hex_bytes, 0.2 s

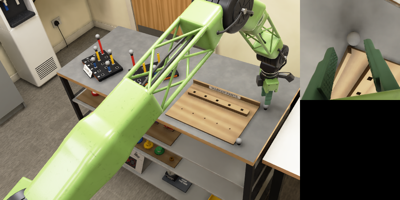R 351 983 977, 0 100 0, -1 0 -100, 44. Base. Camera 1034, -10 68 73, 99 15 0

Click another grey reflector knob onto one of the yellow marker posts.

80C83886780080080094C800800800
